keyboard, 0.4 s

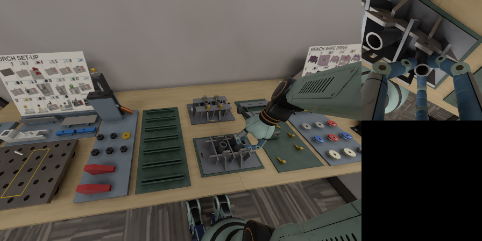R 264 455 259, -17 99 -2, 98 17 12, 20, tips 0 -17 146, 16 9 146, -16 9 146. Base. Camera 536, 0 77 64, 100 0 0

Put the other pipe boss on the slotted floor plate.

> a9 f1 s1 i1 l5 x15
